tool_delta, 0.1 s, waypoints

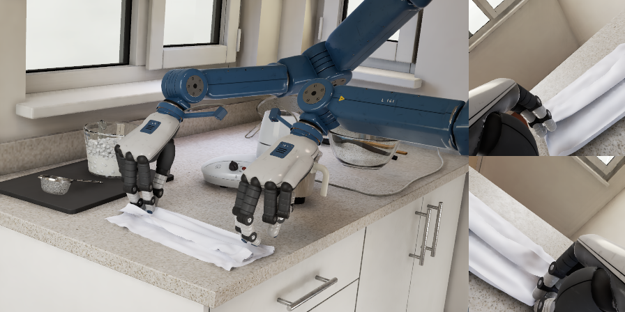R -147 510 1557, 1 100 1, -60 1 -80, 0, tips 21 56 177, 34 72 178, 8 72 179, -14 61 80, -31 60 72. L 94 488 1367, 0 100 0, 68 0 74, 42, tips 21 -35 177, 33 -98 178, 9 -99 178, -14 -57 93, -30 -55 84. Camera 532, 2 24 97, 100 -8 0

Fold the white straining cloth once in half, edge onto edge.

R500499503500500501500t501515496i499495498m500492497r500500500l501500500 L501501515500500500501t500500500i500500500m500500501r500500500l500500500
